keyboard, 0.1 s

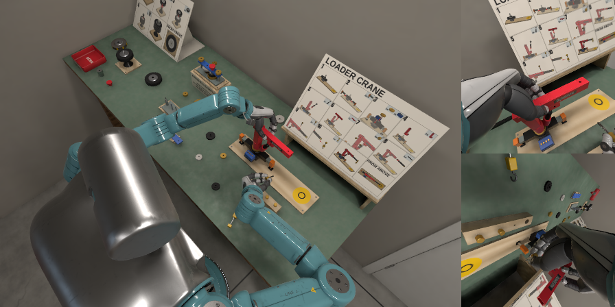R 125 913 455, 74 43 53, -68 41 61, 5, tips 16 37 124, 24 56 125, 7 57 126. L 132 841 599, 25 92 -31, -75 -2 -67, 15, tips 15 -31 124, 24 -61 125, 7 -61 125. Base. Camera 1043, 0 85 52, 100 0 0

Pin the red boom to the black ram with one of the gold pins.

R> a3 r3 w7 q1 l4 x5 L> x15 thumb -1 1 0
